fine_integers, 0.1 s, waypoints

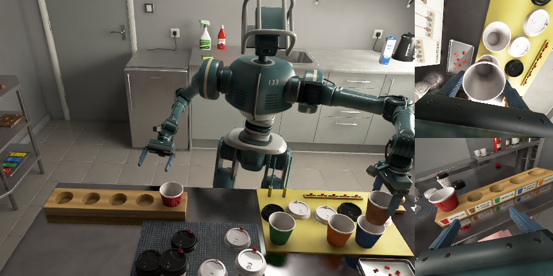R 362 -369 86, 93 -1 -38, 0 -100 1, 110. L 475 468 214, 0 0 -100, -95 -30 0, 82. Base. Camera 1368 129 898, -83 -22 -52, -27 96 3
36219,-36874,8557,26014,-3,17491,11000,47547,46829,21411,25306,-18614,4,8247,0,0,0

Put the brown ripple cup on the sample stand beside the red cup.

36262,-37012,8460,25974,59,17581,11000,47630,46696,21506,25209,-18693,-69,8076,2241,-5019,-1864
